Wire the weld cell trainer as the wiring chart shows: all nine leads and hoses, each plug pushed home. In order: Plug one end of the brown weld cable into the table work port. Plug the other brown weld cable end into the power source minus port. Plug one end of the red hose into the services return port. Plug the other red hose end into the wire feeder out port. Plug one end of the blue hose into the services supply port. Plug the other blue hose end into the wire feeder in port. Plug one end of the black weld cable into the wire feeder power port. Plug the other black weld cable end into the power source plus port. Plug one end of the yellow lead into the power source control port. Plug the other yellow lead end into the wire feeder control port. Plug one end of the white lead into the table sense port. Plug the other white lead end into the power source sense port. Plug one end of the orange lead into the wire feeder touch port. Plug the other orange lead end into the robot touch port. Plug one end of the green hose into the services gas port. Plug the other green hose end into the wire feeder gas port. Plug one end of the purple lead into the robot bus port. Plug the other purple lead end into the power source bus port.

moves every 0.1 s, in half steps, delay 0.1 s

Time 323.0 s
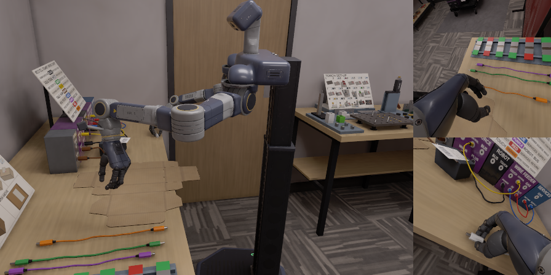C521 R424666698494599492402492482010t515532625i524556626m507558625r490541558l479540553e523595688 L421626469461592503424466556024t515473625i524433625m506433625r490460566l479461559e490568451

R510456457500502500500
R512458433500504500500r500502499l500501499e523458518
R514464409500504500500e519450518
R515472391500506500500e505440516
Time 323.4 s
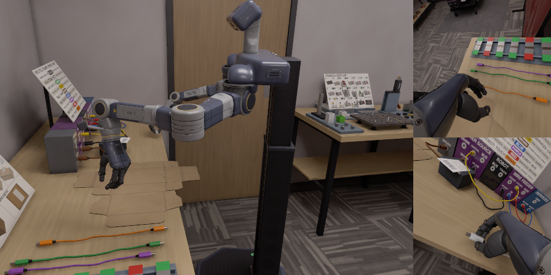C521 R425658689494599492402492484010t515532625i524556626m507558625r490542556l478541551e528589691 L421626469461592503424466556024t515473625i524433625m506433625r490460566l479461559e490568451

R516476381500506500500
R519476375498506500500
R519476375498508498500
R518478377498508498500
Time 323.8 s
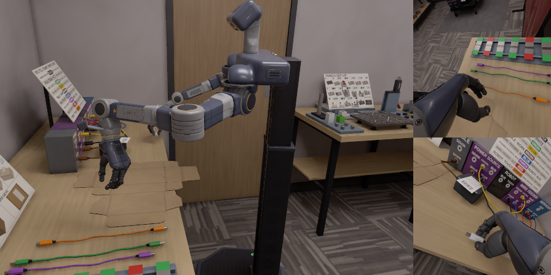C521 R428652663493600493401492488010t515532625i524556626m507558625r490543556l478542550e527575694 L421626469461592503424466556024t515473625i524433625m506433625r490460566l479461559e490568451

R516476377498508500500
R516476377500508502500
R516476377500508502500
R516476377500508500500
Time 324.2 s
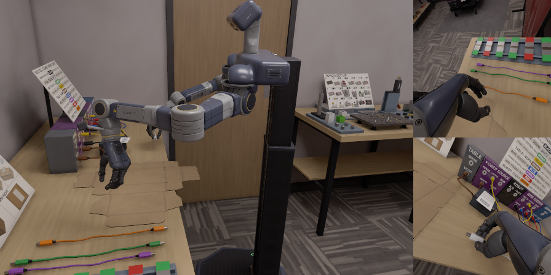C521 R432647636493599493400493493010t515532625i524556626m507558625r490543556l478542550e522584691 L421626469461592503424466556024t515473625i524433625m506433625r490460566l479461559e490568451

R516478377500506500500e413542457
R516478377500506500500e402534446
R516476377500508500500e395532431
R518478381500508500500e396526419
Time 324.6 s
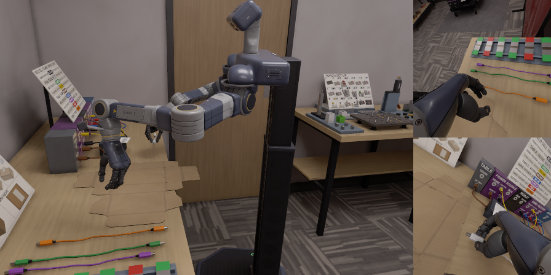C521 R435642609492599493400492499010t515532625i524556626m507558625r490543556l478542550e505595682 L421626469461592503424466556024t515473625i524433625m506433625r490460566l479461559e490568451

R517480389500506500500e405518414
R514484411500504500500e424512421
R512488433500504500500e445506435
R509492463
